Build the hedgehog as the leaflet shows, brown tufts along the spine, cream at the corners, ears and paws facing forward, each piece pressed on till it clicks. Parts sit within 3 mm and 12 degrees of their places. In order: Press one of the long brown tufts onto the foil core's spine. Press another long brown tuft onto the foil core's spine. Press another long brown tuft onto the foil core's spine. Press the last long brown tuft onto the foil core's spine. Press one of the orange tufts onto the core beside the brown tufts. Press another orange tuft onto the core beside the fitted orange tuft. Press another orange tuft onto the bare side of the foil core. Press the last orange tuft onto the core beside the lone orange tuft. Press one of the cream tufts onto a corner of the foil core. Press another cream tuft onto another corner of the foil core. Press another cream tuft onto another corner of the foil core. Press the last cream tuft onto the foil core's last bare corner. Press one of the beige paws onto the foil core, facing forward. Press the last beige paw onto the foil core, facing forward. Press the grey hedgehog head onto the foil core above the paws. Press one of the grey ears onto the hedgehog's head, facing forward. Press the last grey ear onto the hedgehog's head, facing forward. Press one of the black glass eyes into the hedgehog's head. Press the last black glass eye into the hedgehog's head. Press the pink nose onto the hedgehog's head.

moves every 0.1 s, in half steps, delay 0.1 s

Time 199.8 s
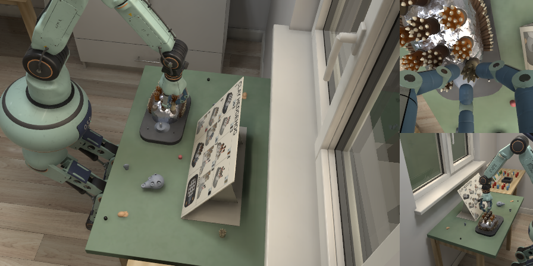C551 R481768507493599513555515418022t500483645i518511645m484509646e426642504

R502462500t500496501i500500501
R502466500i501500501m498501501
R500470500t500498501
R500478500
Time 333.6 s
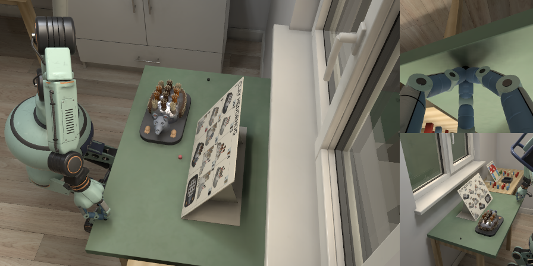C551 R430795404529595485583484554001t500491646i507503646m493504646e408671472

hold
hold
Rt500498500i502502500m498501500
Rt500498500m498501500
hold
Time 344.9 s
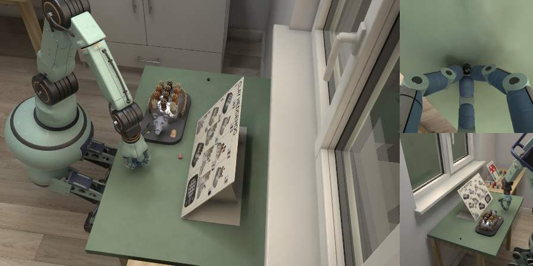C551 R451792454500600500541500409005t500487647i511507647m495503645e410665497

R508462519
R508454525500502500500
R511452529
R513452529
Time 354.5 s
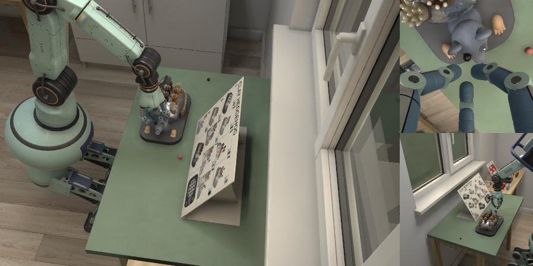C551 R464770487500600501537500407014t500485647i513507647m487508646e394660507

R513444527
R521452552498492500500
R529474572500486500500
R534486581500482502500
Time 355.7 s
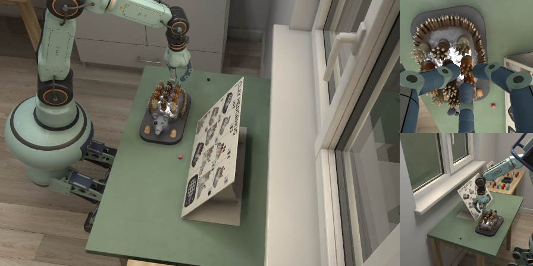C551 R488761530499600499570500428018t500483647i515509647m485509646e411665509

R555512567502476498500t500499500i501500500
R553516567502476500500t500499500i501500500
R550524565502476500500t500499500
R546536560500476498500
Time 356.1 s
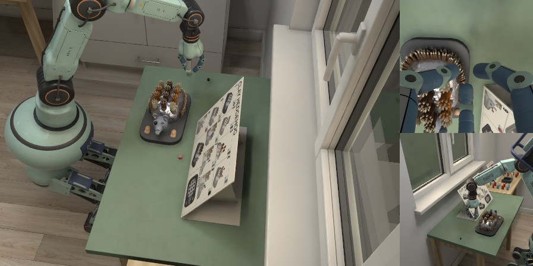C551 R500765545499600500582501442020t500482647i516509647m484509646e425671516

R543546554500476498500
R543554548502478500500
R543556548502480500500
R541556546502482498500
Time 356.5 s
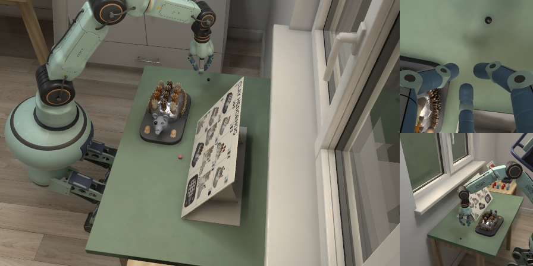C551 R509776557499600500590501457021t500481647i516509647m484509646e437681523

R536558545502482498500
R525554532500486498500
R512548517500490498500
R505536506
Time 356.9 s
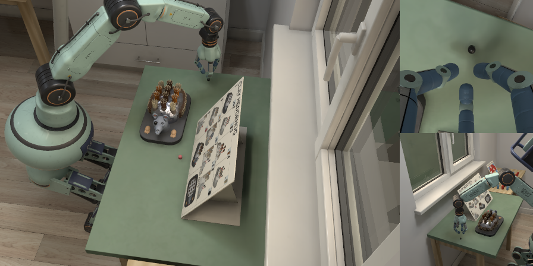C551 R515788564500600500594500467021t500481647i516509647m484509646e444689529

R500524500
R500510498
hold
hold
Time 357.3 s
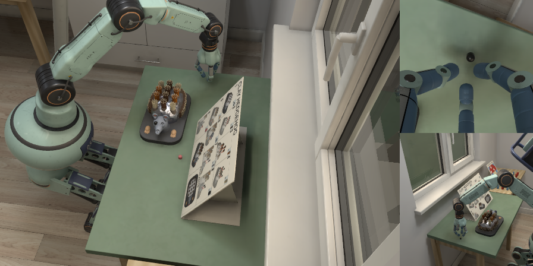C551 R515791564500600500595500467021t500481647i516509647m484509646e445690529

R502504502
R505508506
R507512507
R505514506
R502516504
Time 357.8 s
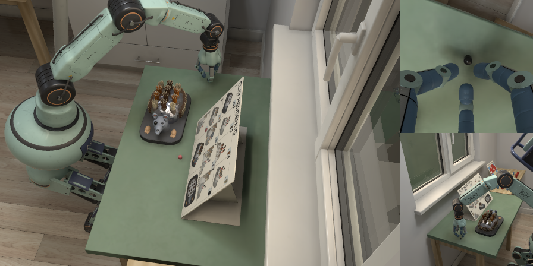C551 R516793565500600500594500467021t500481647i516509647m484509646e447692530

R502516502
R502512500
R500508500
hold
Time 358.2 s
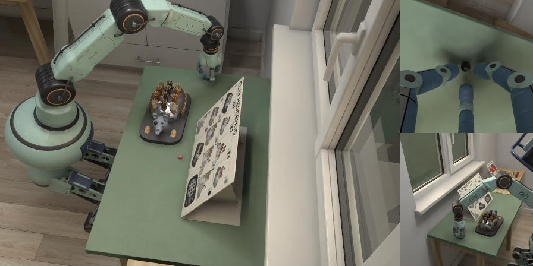C551 R517796565500600500594500467021t500481647i516509647m484509646e448693531

R500502500
hold
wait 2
R498502500
hold
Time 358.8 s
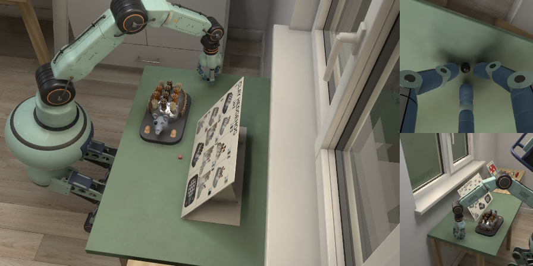C551 R516796565500600500594500467021t500481647i516509647m484509646e448693531

R500504498
hold
R500504500
hold
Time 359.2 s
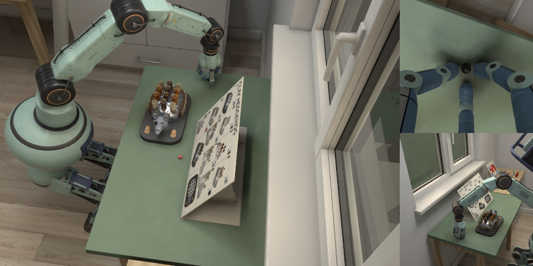C551 R516797565500600500594500467021t500481647i516509647m484509646e448693531

R500502502
R500502500
R500502500
R500500500i501501500
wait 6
R500500498t500505500i496497500m504498500
hold
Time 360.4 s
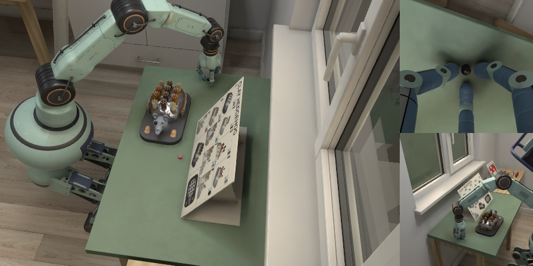C551 R516797565500600500595500467020t500482647i516509647m485509646e448694531

Rt500505500i496497500m504498500
Rt500505500i495498500m504498500
Rt500500499i499500500m504498500
Rt500499499m504498500
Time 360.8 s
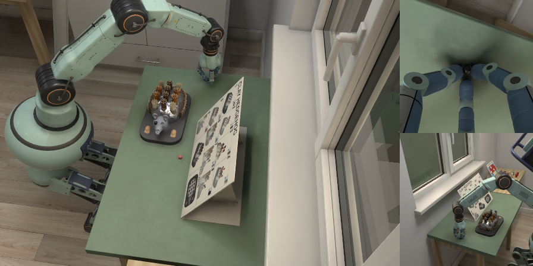C551 R516797565500600500595500467010t500487647i512508647m490506647e448693531

Rt500499500m504497500
Rm504497500
Rm504497500
Rt500502499i496498498m502499498
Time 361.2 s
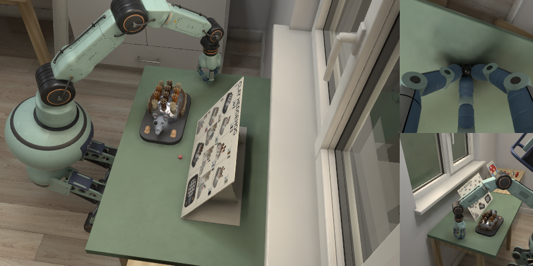C551 R516797565500600500595500467008t500486647i513508647m494503647e448694531

hold
R500498500t500503499i496497499m501500499
hold
R500496500t500503499i498497499
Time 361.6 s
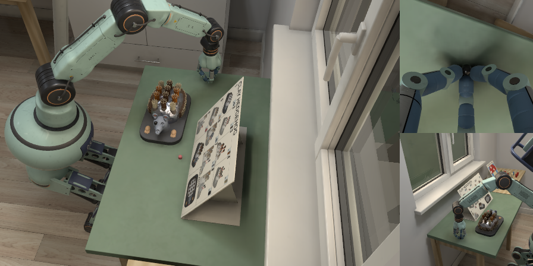C551 R516797565500600500595500467005t500487647i510507647m496503645e448693530

R500494500
R500494500
R500494500
R500494500
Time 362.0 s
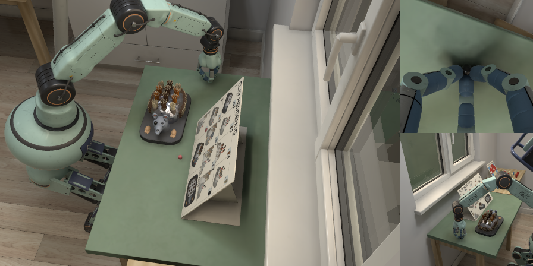C551 R516796565500600500595500467004t500487647i510507647m496502645e447693530

hold
hold
hold
R500494500
R500486498
